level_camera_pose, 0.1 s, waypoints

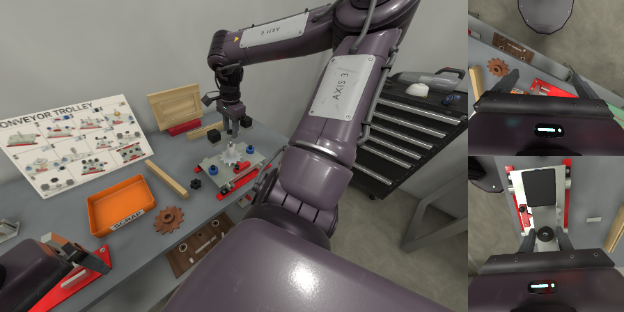R -12 342 511, 0 100 0, -63 0 78, 42. L -250 315 12, 0 100 0, -46 0 -89, 110. Camera 538, 0 68 74, 100 0 0
R497586378500600500437500578042 L438579253500600500454500411110

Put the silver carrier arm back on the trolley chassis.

R497587378499600499437500578032
